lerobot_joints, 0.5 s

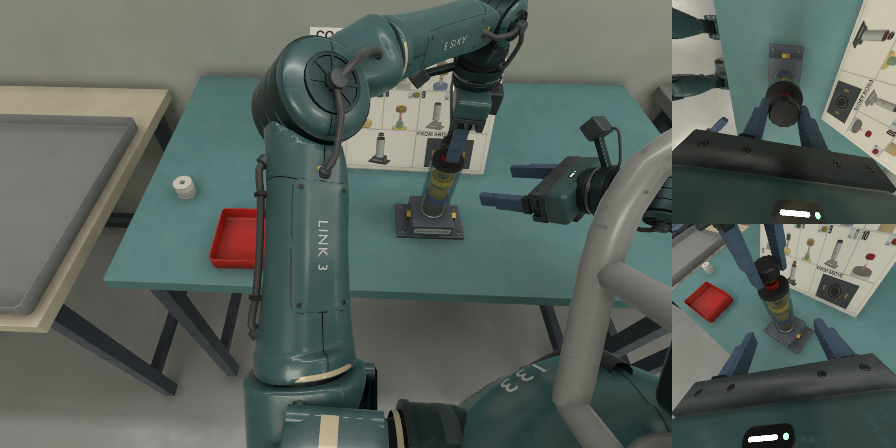R joints 83 48 -74 129 -121 56 41, 460 -40 1044, 58 59 -56, 72 -69 1, 80. L joints 125 7 -122 66 -47 84 129, 526 40 1065, -1 -1 -100, 99 -12 0, 39. Torso joints 347. Base. Camera 34 207 1483, 60 4 -80, 6 -100 0
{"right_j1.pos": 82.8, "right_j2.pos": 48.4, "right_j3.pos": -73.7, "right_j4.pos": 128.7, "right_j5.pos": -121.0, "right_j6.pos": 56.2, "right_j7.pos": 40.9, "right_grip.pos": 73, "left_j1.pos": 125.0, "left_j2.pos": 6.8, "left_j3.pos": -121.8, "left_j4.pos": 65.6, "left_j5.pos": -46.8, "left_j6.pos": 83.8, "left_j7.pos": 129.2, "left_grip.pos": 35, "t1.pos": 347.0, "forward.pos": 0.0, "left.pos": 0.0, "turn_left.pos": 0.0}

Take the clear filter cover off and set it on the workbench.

{"right_j1.pos": 82.8, "right_j2.pos": 48.3, "right_j3.pos": -73.7, "right_j4.pos": 128.7, "right_j5.pos": -121.0, "right_j6.pos": 56.2, "right_j7.pos": 40.9, "right_grip.pos": 73, "left_j1.pos": 127.4, "left_j2.pos": 4.9, "left_j3.pos": -126.6, "left_j4.pos": 64.7, "left_j5.pos": -41.9, "left_j6.pos": 82.5, "left_j7.pos": 159.8, "left_grip.pos": 25, "t1.pos": 347.1, "forward.pos": -0.1, "left.pos": 0.0, "turn_left.pos": 0.0}
